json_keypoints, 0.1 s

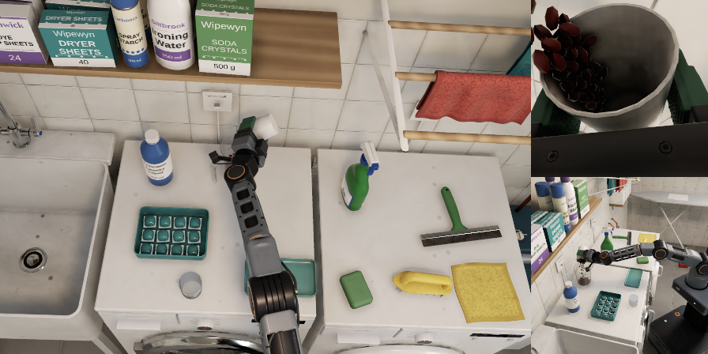R 700 -477 211, 55 -82 -17, 52 18 83, 66. Camera 111 153 1424, 33 -39 -86, -69 -72 6
{"arm": {"points": [634.0, -379.2, 231.2, 677.9, -485.0, 175.2, 723.0, -469.2, 246.8]}}

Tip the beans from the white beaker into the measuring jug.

{"arm": {"points": [637.1, -376.5, 231.7, 680.6, -483.6, 179.8, 725.2, -466.4, 245.7]}}
